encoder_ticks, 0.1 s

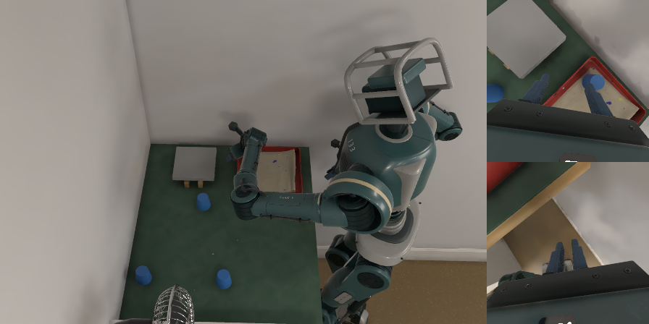R joints -44 36 -15 129 -7 -52 43, 230 -252 773, 50 0 -87, 0 -100 0, 16. L joints 73 11 -93 83 51 -61 49, 533 -66 924, 43 -27 -86, -53 -85 0, 69. Torso joints 467. Base. Camera -49 1151 2421, 28 -60 -75, -90 -43 1
1543,2454,1874,3513,1964,1459,2535,16,2875,2173,994,2997,2626,1354,2608,69,467,0,0,2048

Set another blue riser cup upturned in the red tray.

1543,2454,1874,3514,1964,1459,2535,16,2868,2235,1004,3040,2607,1338,2645,69,467,0,0,2048
